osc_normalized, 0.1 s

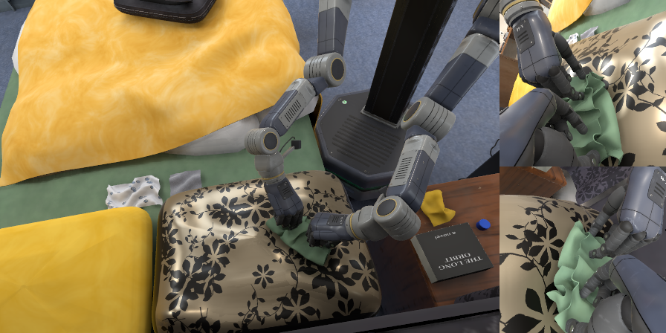R 707 8 166, 32 1 -95, 23 97 8, 17, tips 16 25 125, 14 71 125, 7 44 74, -10 41 66, -22 39 59. L 708 118 181, 32 0 -95, -13 99 -4, 14, tips 18 -27 123, 15 -67 125, 7 -44 74, -10 -40 66, -21 -39 59. Camera 955 196 1013, -33 -38 -86, -60 79 -12

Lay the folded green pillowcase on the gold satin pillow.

[-0.001, -0.007, 0.001, 0.000, 0.000, 0.000, 0.44, -0.001, -0.011, -0.001, -0.001, 0.013, -0.003, 0.000, 0.000, 0.000, 0.000, 0.000, 0.000, 0.000, 0.000, 0.000, 0.000, 0.007, 0.001, 0.000, 0.000, 0.000, 0.38, -0.001, 0.017, 0.000, 0.000, -0.010, 0.000, 0.000, 0.000, 0.000, 0.000, 0.000, 0.000, 0.000, 0.000, 0.000]
